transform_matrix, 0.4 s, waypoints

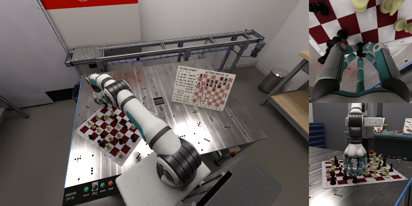R 784 78 55, 1 0 -100, 73 68 0, 29, tips 0 -22 147, 21 -7 147, 13 18 147, -14 19 147, -21 -7 147. Base. Camera 6 143 902, 50 -36 -79, -58 -81 0
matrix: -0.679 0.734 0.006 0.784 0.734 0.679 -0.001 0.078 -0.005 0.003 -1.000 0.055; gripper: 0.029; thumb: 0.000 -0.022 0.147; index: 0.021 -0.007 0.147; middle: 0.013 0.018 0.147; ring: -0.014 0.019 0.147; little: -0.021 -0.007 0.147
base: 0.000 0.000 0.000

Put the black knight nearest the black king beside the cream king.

matrix: -0.678 0.735 0.008 0.784 0.735 0.678 -0.001 0.078 -0.006 0.005 -1.000 0.052; gripper: 0.005; thumb: 0.000 -0.015 0.147; index: 0.013 -0.004 0.147; middle: 0.008 0.011 0.147; ring: -0.009 0.013 0.147; little: -0.013 -0.005 0.147
